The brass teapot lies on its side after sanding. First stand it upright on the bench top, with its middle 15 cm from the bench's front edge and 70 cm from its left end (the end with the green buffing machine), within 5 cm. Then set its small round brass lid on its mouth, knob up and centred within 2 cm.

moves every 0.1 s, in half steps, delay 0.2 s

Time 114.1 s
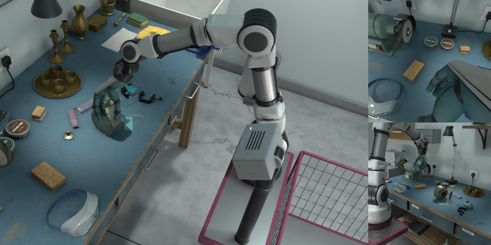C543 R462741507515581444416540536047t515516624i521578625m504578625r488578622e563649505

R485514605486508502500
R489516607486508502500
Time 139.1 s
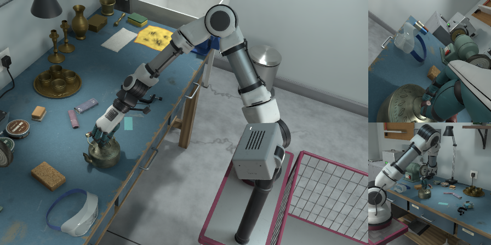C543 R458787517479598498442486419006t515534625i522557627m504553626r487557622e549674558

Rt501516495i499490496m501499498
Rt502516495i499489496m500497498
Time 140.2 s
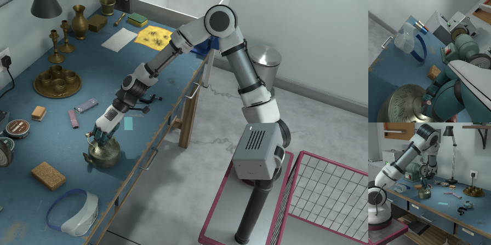C543 R458786517482598499442488419005t515536624i521557626m504554625r487549622e548671552

R496478497501502478500
R498486498502502484500
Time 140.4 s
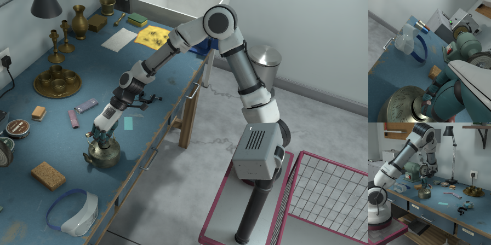C543 R458784516491600499441494419005t515536624i521557626m504554625r487549622e545668544

R500492498
hold
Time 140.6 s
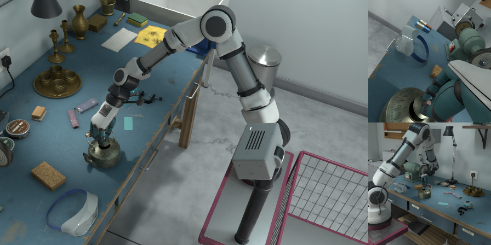C543 R458782517498600499440499420005t515536624i521557626m504554625r487549622e543667540

hold
hold
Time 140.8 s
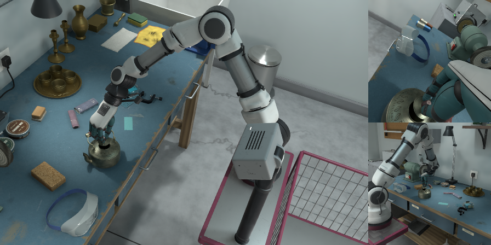C543 R458782517500600500440500420005t515536624i521557626m504554625r487549622e543667540

R502506498499500504500
R504516499497500510500e501512524
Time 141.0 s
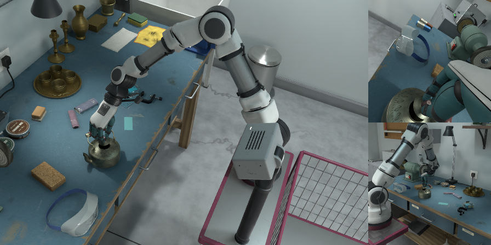C543 R458782517500600500440500420005t515536624i521557626m504554625r487549622e543667540

R506518499495500509500
R504512499497500508500
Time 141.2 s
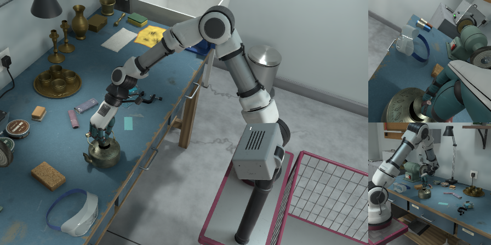C543 R458784517497600499440497420005t515536624i521557626m504554625r487549622e544668542

R502510498
R502510498
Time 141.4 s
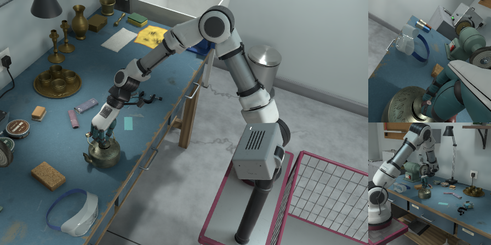C543 R458785517494600497440494420005t515536624i521557626m504554625r487549622e544669545

hold
hold
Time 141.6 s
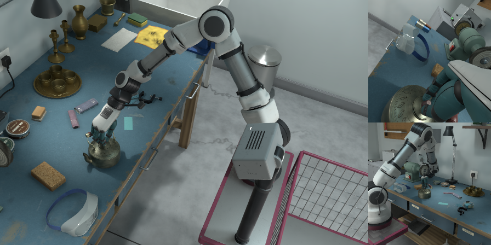C543 R458787517493600497440494420005t515536624i521557626m504554625r487549622e544670546

hold
R500498498t502508498i500493498m500499500
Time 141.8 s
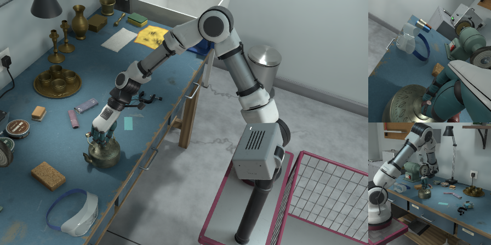C543 R458787517493600497440494420005t515535624i521557626m504554625r487549622e544670546

R500500498t501503499i500498499
Rt500499500i500501500m500501500r500501500
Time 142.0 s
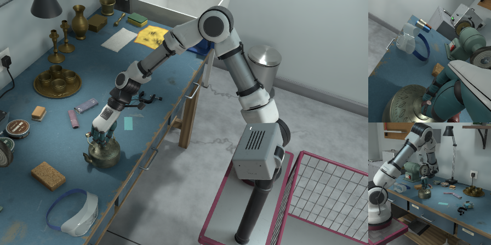C543 R458787517493600497440494420005t515535624i521557626m504554625r487549622e543671546

Rt500497500i499503500m500504500r500504500
R502496498t500495500i499505500m500506500r500506500
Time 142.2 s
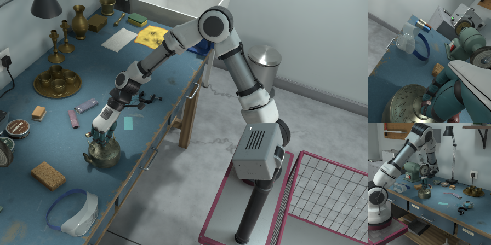C543 R458787517493600497440494420006t515534625i521558626m504554625r487549622e543671546

R502492498t500489500i500513499m500514500r500518500
R500484498t500493500i500509499m500511500
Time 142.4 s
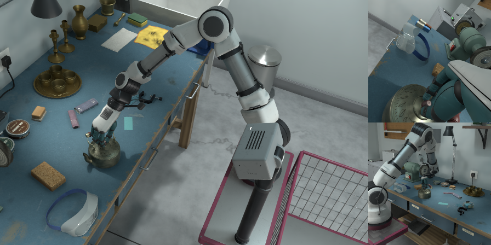C543 R458787517493600497440494420012t515532625i521560626m504557625r487553622e543671546

R500474498r500510500
R502454498t500501500i501500500r500503500
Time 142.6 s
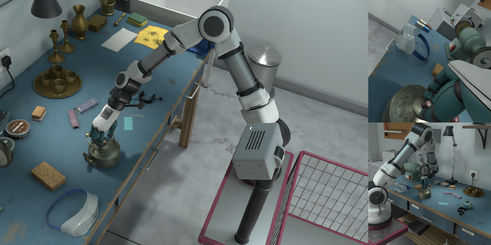C543 R458786517493600497440494420027t515525625i521568626m504566625r487565622e544670546

R502436498i500499500r500501500
R506420503
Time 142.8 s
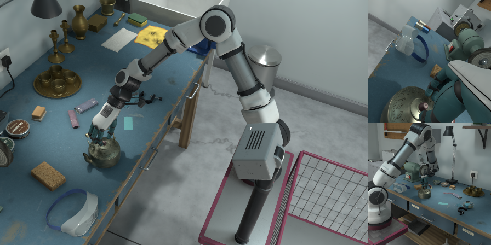C543 R458782517493600497441494420028t515525625i521569625m504568625r487568622e546668544

R509416509
R510424514
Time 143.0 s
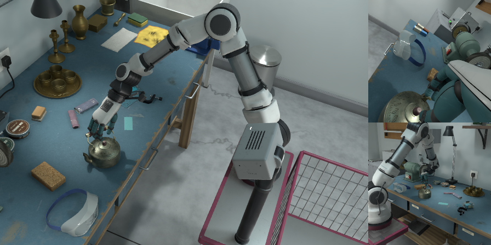C543 R459773517493600497441494420027t515526625i521568625m504568625r487568622e550663540

R512436514
R512454512
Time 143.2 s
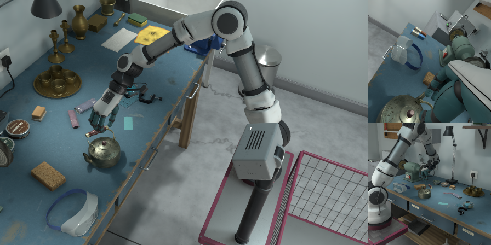C543 R460765519493600497440494420027t515526625i521568625m504568625r487568622e554660537

R511470510
R505486505
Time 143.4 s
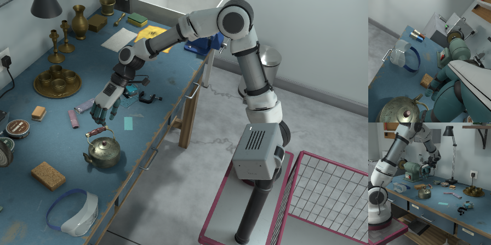C543 R461760520493600497440494420027t515526625i521568625m504568625r487568622e557658535

hold
hold
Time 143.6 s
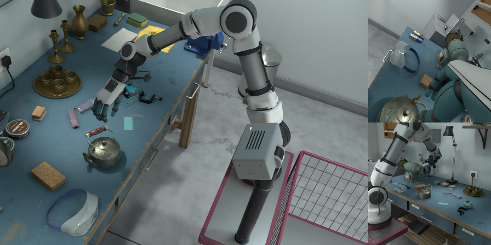C543 R462758521493600497440494420027t515526625i521568625m504568625r487568622e558657535

hold
hold
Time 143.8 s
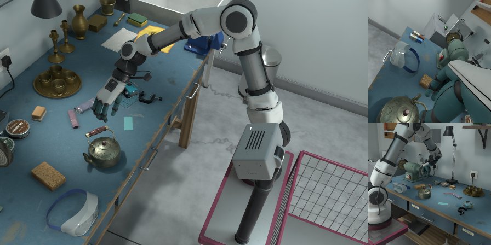C543 R462758521493600497440494420027t515526625i521568625m504568625r487568622e558657535

hold
hold
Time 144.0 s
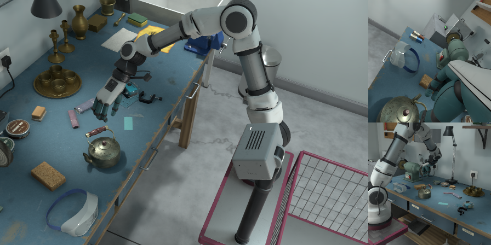C543 R462758521493600497440494420027t515526625i521568625m504568625r487568622e558657535

hold
hold
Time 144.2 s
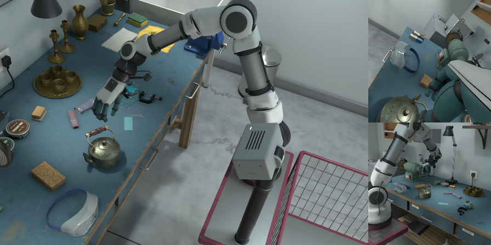C543 R461758521493600497440494420027t515526625i521568625m504568625r487568622e558657535

hold
hold
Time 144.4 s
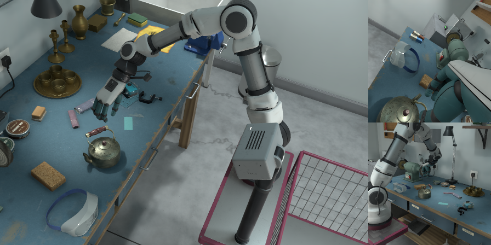C543 R461758521493600497440494420027t515526625i521568625m504568625r487568622e558657535

done
